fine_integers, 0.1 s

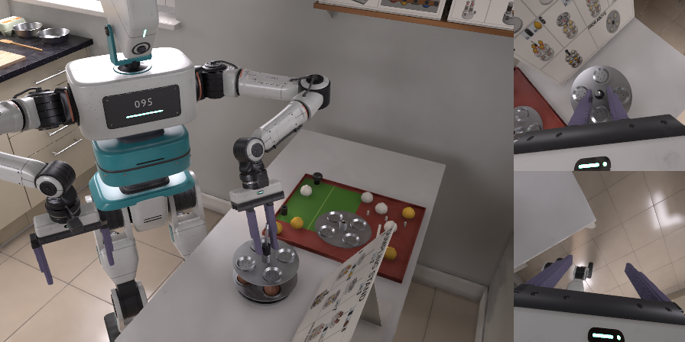R 409 -251 938, 0 0 -100, 1 -100 0, 128. L 510 192 916, 42 1 -91, 1 -100 0, 34. Base. Camera 1292 -235 1758, -74 37 -56, 44 90 2
40869,-25111,93826,-31407,-129,29,12800,50993,19215,91577,-30640,-157,-6763,3406,0,0,0

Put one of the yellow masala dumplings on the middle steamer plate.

40886,-25117,93842,-31407,-129,27,12800,49671,19274,92699,-30630,-156,-6761,3406,-24,0,0
